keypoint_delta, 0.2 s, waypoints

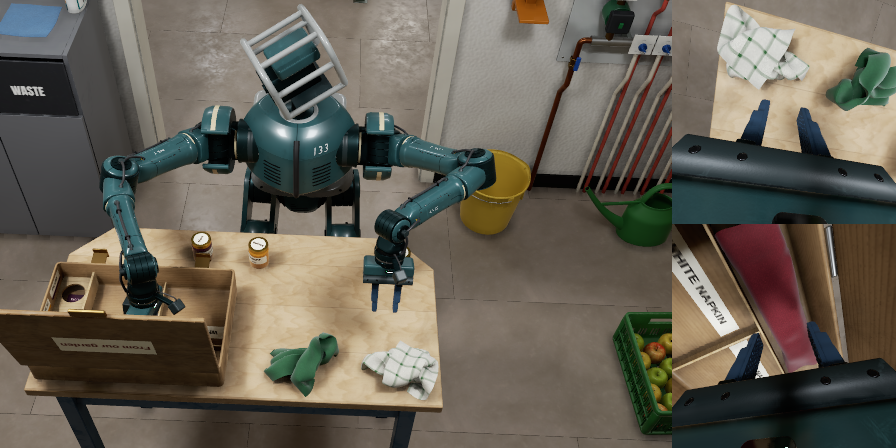R -381 1497 947, -3 97 -22, -15 -22 -96, 57. L 157 1442 1012, -2 94 -34, -100 -1 3, 36. Base. Camera 1586, 2 75 66, 100 -3 0

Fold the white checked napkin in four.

R505485504506500503485503508 L500500500
